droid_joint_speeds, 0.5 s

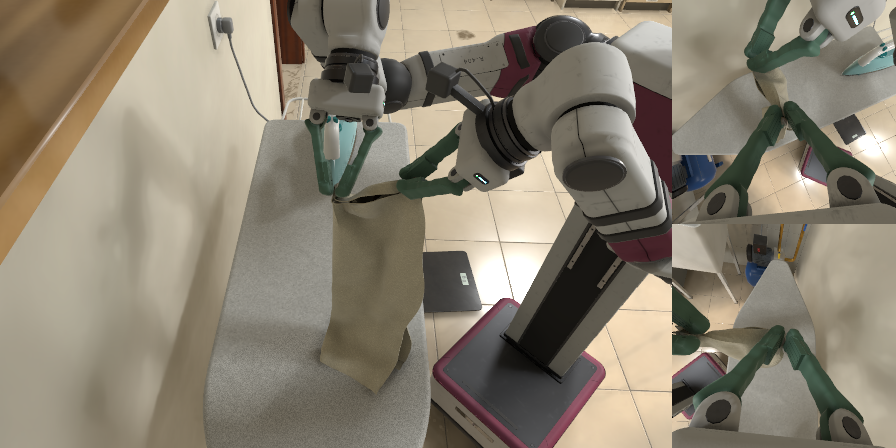R joints 65 47 77 -114 101 -14, 575 -221 1241, 56 41 -72, 59 -81 -1, 2. L joints 90 -2 56 -136 100 -5, 512 -154 1255, 24 -61 -75, -83 -54 17, 2. Torso joints 790. Camera 858 89 1642, -45 -49 -75, -74 68 0

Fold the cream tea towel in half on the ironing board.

[0.41, -0.13, -0.40, -0.19, 0.04, -0.11, 1.00, 0.25, 0.21, -0.36, 0.20, -0.11, -0.14, 1.00, 0.000]
